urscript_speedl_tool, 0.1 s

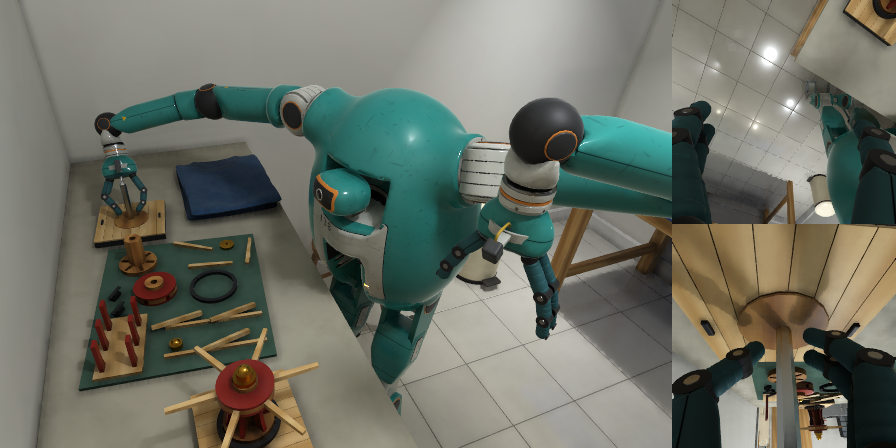R -554 735 1107, 23 85 -48, 91 -1 41, 35, tips 0 -27 145, 12 25 147, -12 26 147. L 230 426 461, 0 100 0, -75 0 66, 126, tips 0 75 145, 12 -74 147, -12 -74 147. Base. Camera 792, 2 57 82, 100 -4 0

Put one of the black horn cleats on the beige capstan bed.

speedl(in_tool([0.000, 0.000, 0.000, 0.00, 0.00, 0.00]), a=5) # right
rq_move(185) # right
set_thumb([0.000, 0.033, 0.001]) # right
set_index([0.000, -0.021, 0.005]) # right
set_middle([0.000, -0.020, 0.001]) # right
speedl(in_tool([0.000, 0.000, 0.000, 0.00, 0.00, 0.00]), a=5) # left
rq_move(0) # left
set_thumb([0.000, 0.000, 0.000]) # left
set_index([0.000, 0.000, 0.000]) # left
set_middle([0.000, 0.000, 0.000]) # left
set_base([0.000, 0.000, 0.00])
